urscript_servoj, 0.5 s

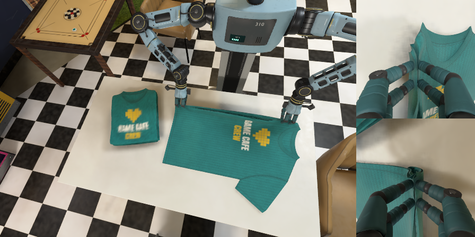R joints 51 85 -93 136 34 -56 -110, 347 -288 53, 35 0 -94, -94 0 -35, 1, tips 18 -11 129, 19 7 128, -19 8 129, -19 -9 129. L joints -58 114 10 135 -149 45 92, 350 290 52, 35 1 -94, 94 0 35, 2, tips 19 10 129, 19 -8 128, -19 -8 129, -19 10 130. Torso joints 750. Base. Camera 870 -95 1064, -39 -17 -91, -21 97 -10
servoj([0.8960, 1.4801, -1.6261, 2.3671, 0.6007, -0.9737, -1.9276]) # right
rq_move(253) # right
set_thumb([0.018, -0.011, 0.129]) # right
set_index([0.019, 0.007, 0.128]) # right
set_middle([-0.019, 0.008, 0.129]) # right
set_ring([-0.019, -0.009, 0.129]) # right
servoj([-1.0095, 1.9900, 0.1808, 2.3587, -2.6073, 0.7824, 1.6105]) # left
rq_move(250) # left
set_thumb([0.019, 0.010, 0.129]) # left
set_index([0.019, -0.008, 0.128]) # left
set_middle([-0.019, -0.008, 0.129]) # left
set_ring([-0.019, 0.010, 0.130]) # left
set_torso([0.750])
set_base([0.000, 0.000, 0.0000])

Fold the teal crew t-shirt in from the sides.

servoj([0.8108, 1.4852, -1.6861, 2.3765, 0.4205, -0.9319, -1.8180]) # right
rq_move(255) # right
set_thumb([0.018, 0.011, 0.117]) # right
set_index([0.019, -0.021, 0.109]) # right
set_middle([-0.019, -0.023, 0.108]) # right
set_ring([-0.019, 0.022, 0.108]) # right
servoj([-1.1611, 1.9203, 0.2030, 2.3683, -2.8082, 0.8152, 1.6875]) # left
rq_move(255) # left
set_thumb([0.019, -0.011, 0.117]) # left
set_index([0.019, 0.022, 0.108]) # left
set_middle([-0.019, 0.022, 0.107]) # left
set_ring([-0.019, -0.022, 0.107]) # left
set_base([0.000, 0.000, 0.0001])
